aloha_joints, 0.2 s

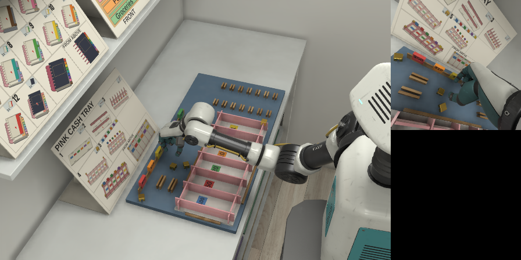R joints 20 23 82 15 -66 12, 550 -415 92, 2 -1 -100, 97 -24 2, 17, tips 15 24 125, 15 70 126, 7 43 74, -10 40 66, -21 39 60. Torso joints 457. Base. Camera 192 625 1261, 18 -69 -70, -97 -23 -2
[0.356, 0.406, 1.439, 0.253, -1.146, 0.206, 0.18, 0.015, 0.024, 0.125, 0.015, 0.070, 0.126, 0.007, 0.043, 0.074, -0.010, 0.040, 0.066, -0.021, 0.039, 0.060, 0.457, 0.000, 0.000, 0.000]

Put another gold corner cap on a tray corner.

[0.357, 0.399, 1.437, 0.246, -1.146, 0.206, 0.18, 0.014, 0.025, 0.125, 0.015, 0.069, 0.125, 0.007, 0.043, 0.073, -0.010, 0.040, 0.066, -0.021, 0.039, 0.060, 0.457, 0.000, 0.000, 0.000]
